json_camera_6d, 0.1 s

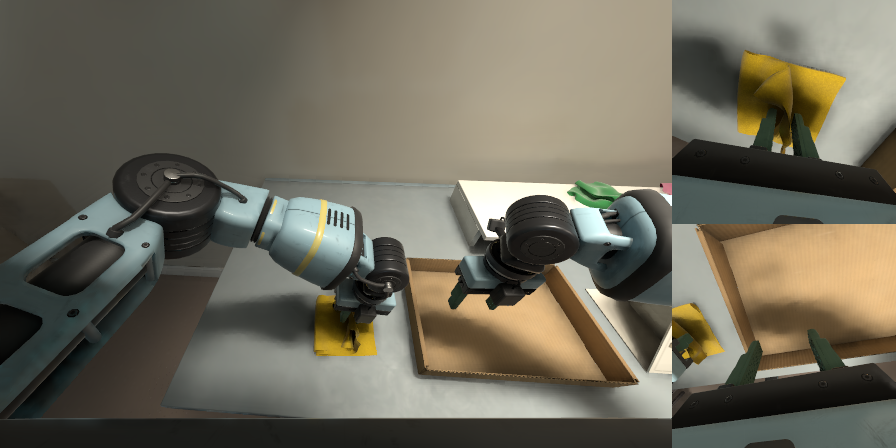R 268 153 465, 0 70 71, 100 1 -1, 64. L 33 210 537, -23 68 69, 97 16 16, 22. Base. Head 0 46. Camera 571, 0 -70 -72
{"right": {"position": [0.268, 0.153, 0.465], "rotation": [0.011, -0.715, 0.699, 1.000, 0.009, -0.006], "gripper": 0.064}, "left": {"position": [0.033, 0.210, 0.537], "rotation": [0.001, -0.714, 0.701, 0.973, 0.164, 0.165], "gripper": 0.022}, "base": [0.000, 0.000, 0.000], "head": [-0.001, 0.798]}

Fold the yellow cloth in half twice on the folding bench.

{"right": {"position": [0.268, 0.153, 0.465], "rotation": [0.011, -0.715, 0.699, 1.000, 0.008, -0.007], "gripper": 0.064}, "left": {"position": [0.040, 0.208, 0.536], "rotation": [0.001, -0.714, 0.701, 0.985, 0.122, 0.122], "gripper": 0.055}, "base": [0.000, 0.000, 0.000], "head": [-0.001, 0.798]}
